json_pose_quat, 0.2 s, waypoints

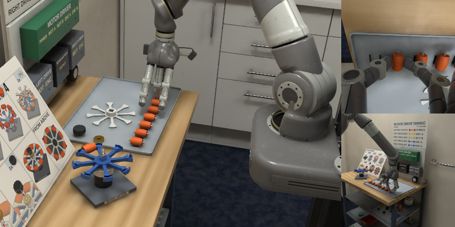R 457 -324 831, 1 8 -100, 6 99 8, 17, tips 0 -22 176, 30 116 165, 0 18 177, -30 119 161. Camera 221 1160 1640, 12 -85 -51, -99 -16 5
{"arm": {"position": [0.457, -0.324, 0.831], "rotation": [0.004, 0.031, 0.999, 0.042], "gripper": 0.017, "thumb": [0.000, -0.022, 0.176], "index": [0.030, 0.116, 0.165], "middle": [0.000, 0.018, 0.177], "ring": [-0.030, 0.119, 0.161]}}

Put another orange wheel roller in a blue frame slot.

{"arm": {"position": [0.457, -0.325, 0.837], "rotation": [0.002, 0.024, 0.999, 0.043], "gripper": 0.002, "thumb": [0.000, -0.012, 0.172], "index": [0.030, 0.111, 0.169], "middle": [0.000, 0.001, 0.171], "ring": [-0.030, 0.111, 0.167]}}
